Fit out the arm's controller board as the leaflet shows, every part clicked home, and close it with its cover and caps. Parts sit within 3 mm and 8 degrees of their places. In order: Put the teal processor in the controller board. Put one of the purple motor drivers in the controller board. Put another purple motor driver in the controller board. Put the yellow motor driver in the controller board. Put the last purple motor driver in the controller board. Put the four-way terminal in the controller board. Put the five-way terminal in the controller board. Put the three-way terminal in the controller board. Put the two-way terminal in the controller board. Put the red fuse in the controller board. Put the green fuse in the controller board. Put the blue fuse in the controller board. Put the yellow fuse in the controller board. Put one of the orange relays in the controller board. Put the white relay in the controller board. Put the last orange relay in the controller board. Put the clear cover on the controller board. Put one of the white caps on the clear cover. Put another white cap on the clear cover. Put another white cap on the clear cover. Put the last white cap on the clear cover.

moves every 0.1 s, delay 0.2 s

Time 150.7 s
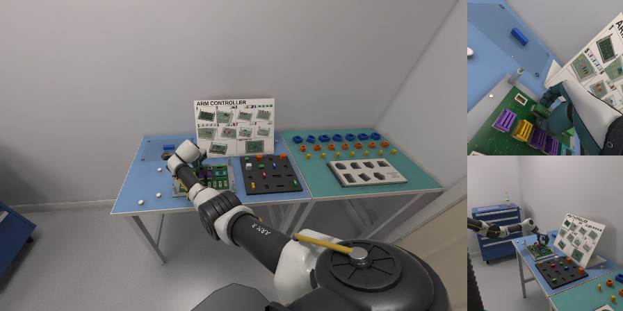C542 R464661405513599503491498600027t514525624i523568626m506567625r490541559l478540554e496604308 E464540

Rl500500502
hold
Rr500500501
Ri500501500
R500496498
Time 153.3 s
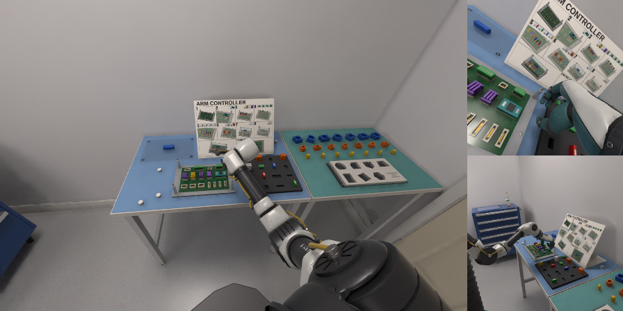C542 R509650400492599507492493599027t515526624i523568626m506568625r490540566l479540559e544623300 E464540

R536500510
R536499509
R535498508
R534499508
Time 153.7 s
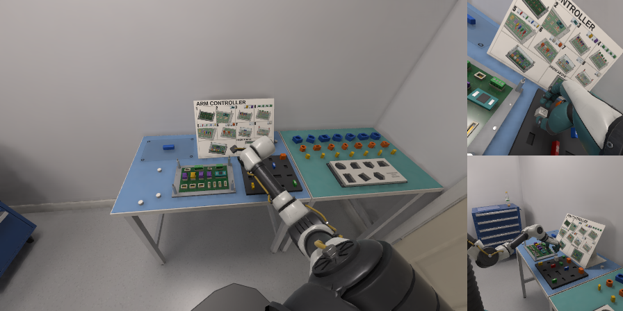C542 R523651404492599506492493599027t515526624i523568626m506568625r490540566l479540559e557618302 E464540

R527502507
R521507506
R514510504
R509511503
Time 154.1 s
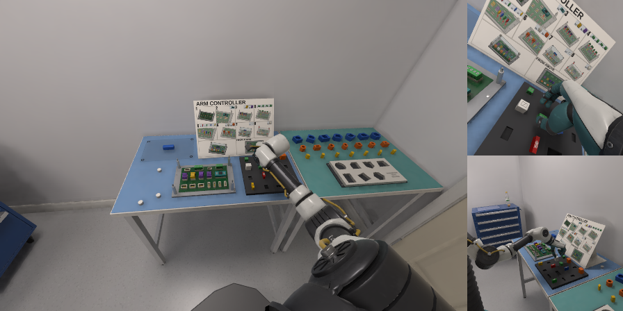C542 R537652408492599507492493599027t515526624i523568626m506568625r490540566l479540559e567613303 E464540

R505509501
R502505500
R501501499
R500499499
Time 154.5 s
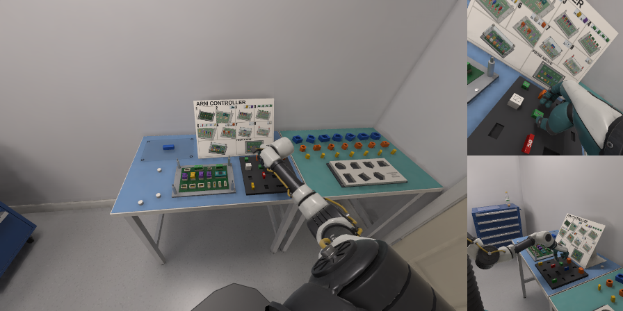C542 R541657409492599506492493599027t515526624i523568626m506568625r490540566l479540559e568612303 E464540

hold
hold
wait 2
R499500499500499500500
R500502499499499500500
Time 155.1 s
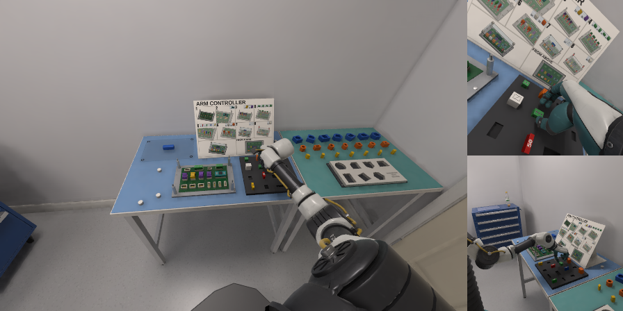C542 R542657409492599507492493599027t515526624i523568626m506568625r490540566l479540559e567613303 E464540

R500504499
R500505499
R500506499
R500506499500500500500
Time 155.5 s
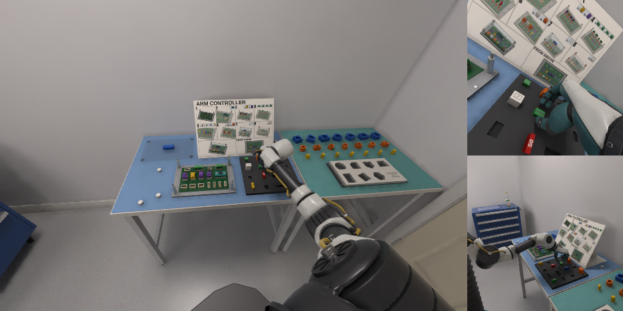C542 R542659410492600506491494599027t515526624i523568626m506568625r490540566l479540559e567613304 E464540

R500506499
R500504499
hold
hold
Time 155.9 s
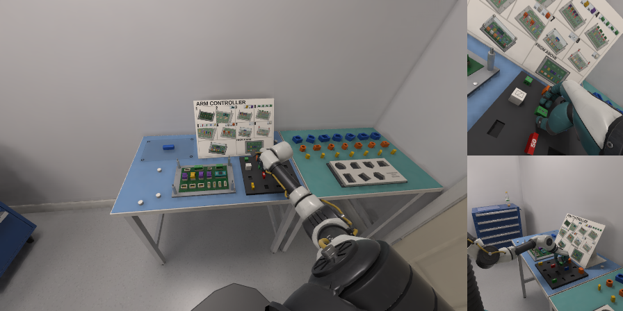C542 R542663410492600505491494599027t515526624i523568626m506568625r490540566l479540559e565614304 E464540

hold
Rt500505500i500494500m500495500
hold
Rt500505500i500494500m500495500
Rt500504500i500494500m500495500
Rt500505500i500494500m500495500
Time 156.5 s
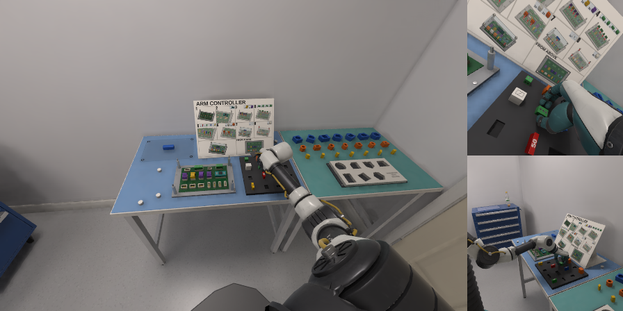C542 R542663410492600505491494599019t515530624i523564626m506564625r490540566l479540559e565614304 E464540

Rt500499500i500494500m500495500
Rt500506498i500496498m500498499
Rt502518493i499491496m500493496r500500498l500500498
Rt503530488i498488494m500489494r500500497
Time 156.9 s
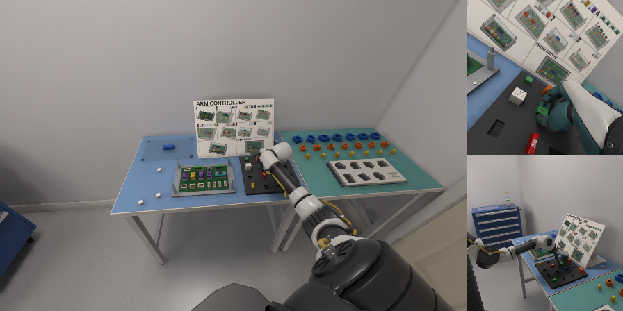C542 R542663410492600505491494599013t515531625i524559626m506560626r490540566l479540559e565614304 E464540

Rt504532486i497485494m499487493l501500497
Rr500500497
Rt504530487r500500497l501500498
Rl500500498
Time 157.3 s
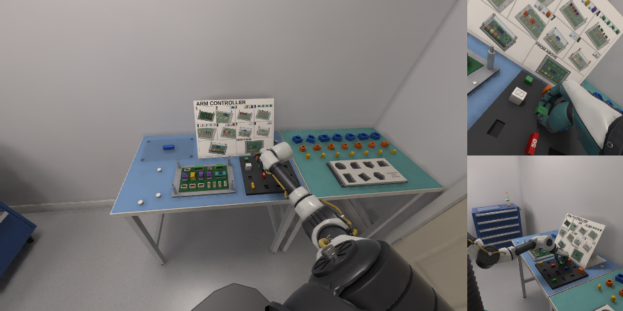C542 R542663410492600505491494599010t515533624i524558625m506559625r490540563l479540557e565614304 E464540

R500497499r500500497l500500498
R500495499
R500494499r500501497l500500498
R500493499
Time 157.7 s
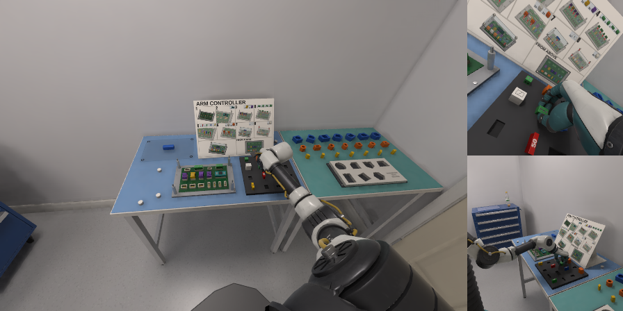C542 R542663410492600505491494599010t515533624i524558625m505559625r491540560l479540554e565614304 E464540

R499493499
R499492499r499501498l500501498
R500493498
R500493498
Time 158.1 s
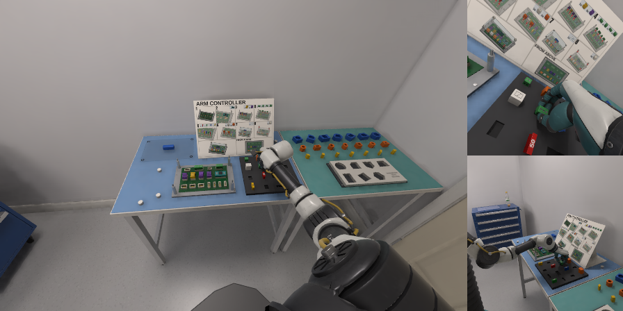C542 R542661410492600505491494599010t515534624i524558625m505559625r491541558l479540553e565613304 E464540

R500492498i496484493r500502499l500501499
R500488498
R500484497
R498481497
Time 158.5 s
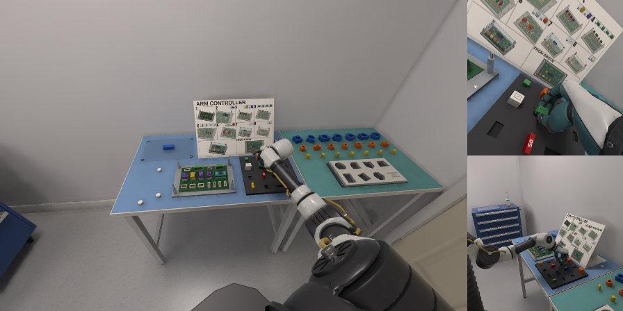C542 R542658410492600505491494599010t515534624i523558625m505559625r490542556l478541551e566613304 E464540

R492482496
R483486495
R474491492500501500500
R467495490
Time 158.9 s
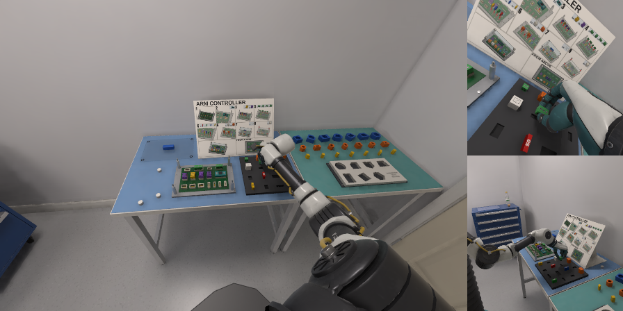C542 R540652409492600505491494599010t515534624i522558625m505559624r490543556l478542551e569611304 E464540

R463497489500501500500
R463498489500501500500
R463497488500502500500
R462497487
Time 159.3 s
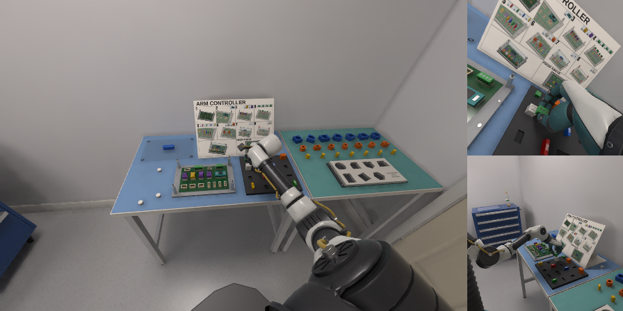C542 R527651405492600506493494600010t515534624i522558625m505559624r490543556l478542551e561616303 E464540

R461496488500501500500
R462497488500501500500
R464497490
R464498492501501500500
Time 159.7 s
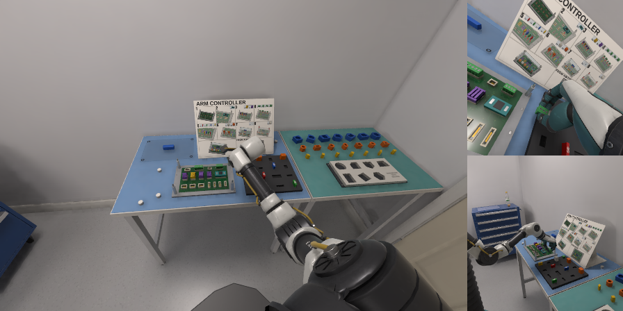C542 R511650401492600506495494600010t515534624i522558625m505559624r490543556l478542551e547622301 E464540

R464497496
R462498497
R462497499
R462498499
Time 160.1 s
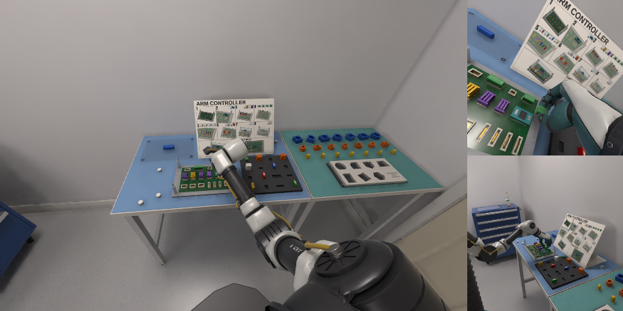C542 R497650399492599507496493600010t515534624i522558625m505559624r490543556l478542551e533624299 E464540

R462499501
R463500502
R463499504
R463499504
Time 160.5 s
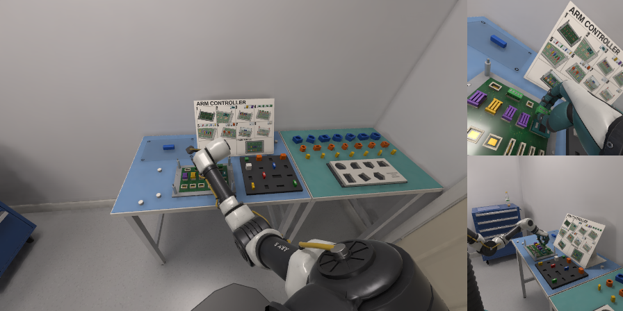C542 R481650400493600506496493600010t515534624i522558625m505559624r490543556l478542551e518622300 E464540

R463500504
R463500503
R465500503
R466499502
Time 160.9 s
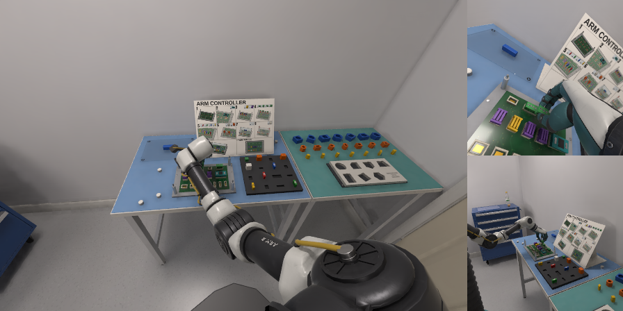C542 R466651402493600506496493600010t515534624i522558625m505559624r490543556l478542551e506616302 E464540

R471501501
R479505501
R487508500t503530487
R493509499
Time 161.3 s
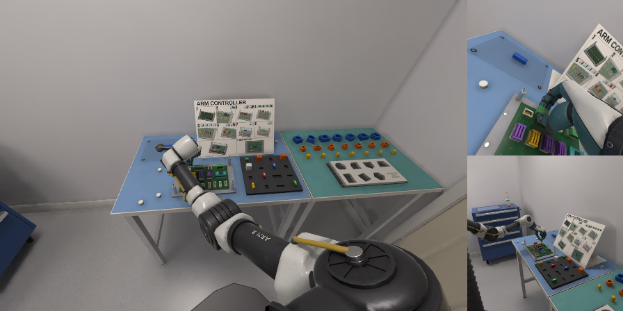C542 R453652403493600506496493600010t515534624i522558625m505559624r490543556l478542551e497608304 E464540

R496508498
R498506498
R499502499
hold
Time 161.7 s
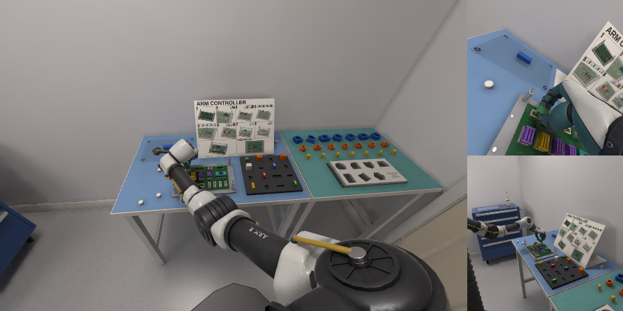C542 R450656403492600506496493600010t514534624i522558625m505559624r490543556l478542551e494605305 E464540

R500498499
hold
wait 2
R500499499499499501500
R500500499499498501500
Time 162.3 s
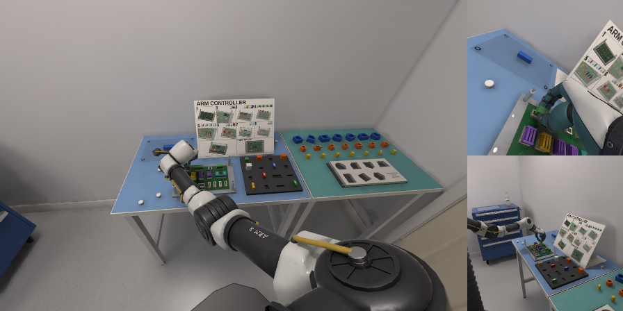C542 R450657404492599507496493600010t514534624i522558625m505559624r490543556l478542551e494605306 E464540

R500500500499497501500
R500500500499497501500
R500500500499497501500
R500500499
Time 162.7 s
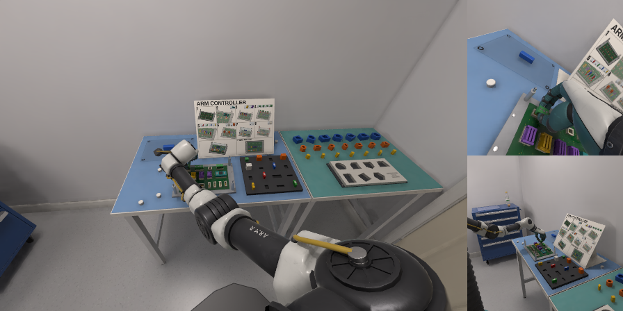C542 R450658404491599505493495600010t514534624i522558625m505559624r490543556l478542551e494605306 E464540

R500500499
hold
hold
R500499498
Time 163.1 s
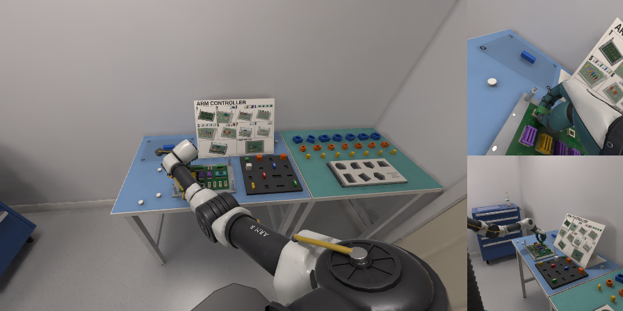C542 R450659404490599504491495599010t514534624i522558625m505559624r490543556l478542551e495604307 E464540

hold
R500500498
R499500499
R499500499
R500499499
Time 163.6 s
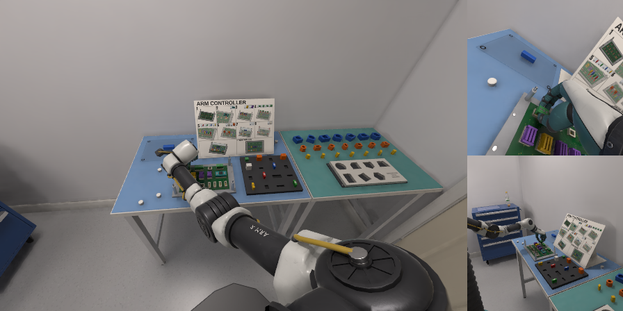C542 R450659404490599504491495599010t514534624i522558625m505559624r490543556l478542551e495604307 E464540

R500500498
R500500499
R500500499
hold
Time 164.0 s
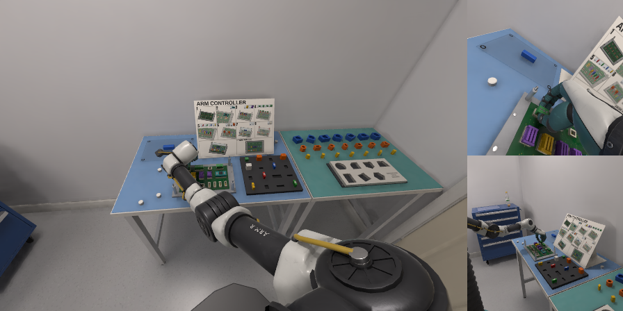C542 R450660404490599504491495599010t514534624i522558625m505559624r490543556l478542551e495604307 E464540

hold
Rt502529487m500488494
hold
hold
